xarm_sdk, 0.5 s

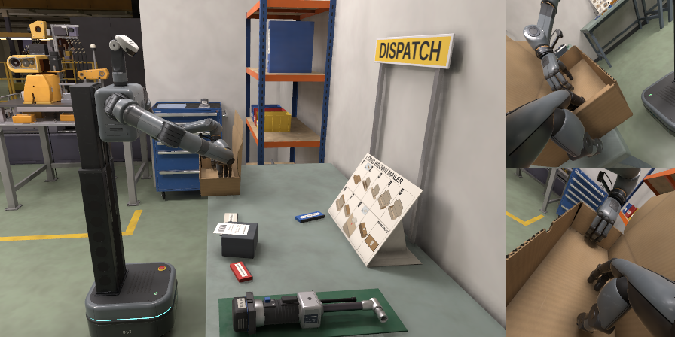R 518 -16 868, 0 -1 -100, 20 98 0, 55, tips 16 13 123, 27 88 124, 6 82 124, -16 84 121. L 475 223 874, 0 0 -100, -6 100 0, 42, tips 17 -22 124, 27 -81 125, 6 -81 125, -15 -79 121. Base. Camera 497 -1813 1522, 10 94 -31, 100 -10 1
right.set_servo_cartesian([518.0, -15.5, 868.4, -179.7, 0.3, 168.2])
right.set_gripper_position(488)
right.move_thumb(16.1, 13.3, 123.2)
right.move_index(27.3, 87.9, 124.3)
right.move_middle(5.6, 81.8, 123.9)
right.move_ring(-15.9, 83.6, 121.2)
left.set_servo_cartesian([475.5, 223.1, 874.5, -180.0, 0.1, -176.4])
left.set_gripper_position(370)
left.move_thumb(16.9, -22.2, 123.9)
left.move_index(26.6, -80.6, 124.9)
left.move_middle(5.6, -80.5, 124.8)
left.move_ring(-15.5, -79.0, 121.3)
base.move(0.0, 0.0, 0.0)

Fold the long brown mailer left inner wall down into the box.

right.set_servo_cartesian([516.5, -22.5, 846.6, -178.9, 0.1, 168.3])
right.set_gripper_position(497)
right.move_thumb(17.0, 11.4, 123.6)
right.move_index(27.3, 83.8, 124.6)
right.move_middle(5.6, 82.6, 123.9)
right.move_ring(-16.3, 84.1, 121.2)
left.set_servo_cartesian([477.2, 231.2, 872.0, -180.1, -0.2, -176.3])
left.set_gripper_position(304)
left.move_thumb(17.0, -29.9, 123.9)
left.move_index(26.6, -79.7, 124.8)
left.move_middle(5.6, -79.7, 125.1)
left.move_ring(-15.4, -78.9, 121.3)
